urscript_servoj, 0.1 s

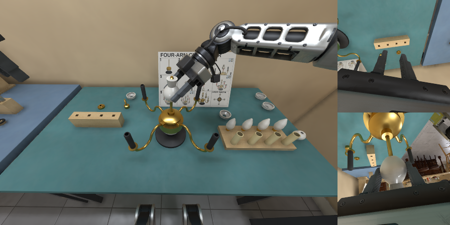R joints 104 34 -102 89 -36 63 -68, 433 -9 248, -26 68 -69, -94 -35 1, 55. L joints 141 73 -106 113 -75 109 20, 363 352 354, 20 9 -98, 32 94 15, 30. Torso joints 360. Base. Head 0 46. Camera 121 0 474, 70 0 -72, 0 -100 0
servoj([1.8072, 0.5884, -1.7835, 1.5601, -0.6277, 1.1076, -1.1929]) # right
rq_move(126) # right
servoj([2.4529, 1.2705, -1.8468, 1.9694, -1.3099, 1.8948, 0.3479]) # left
rq_move(185) # left
set_torso([0.360])
set_base([0.000, 0.000, 0.0000])
set_head([-0.0014, 0.7998])

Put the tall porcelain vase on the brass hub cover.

servoj([1.7468, 0.5929, -1.7965, 1.5684, -0.6620, 1.0658, -1.2267]) # right
rq_move(150) # right
servoj([2.4531, 1.2700, -1.8465, 1.9698, -1.3095, 1.8951, 0.3489]) # left
set_base([0.000, 0.000, 0.0001])
set_head([0.0007, 0.7969])
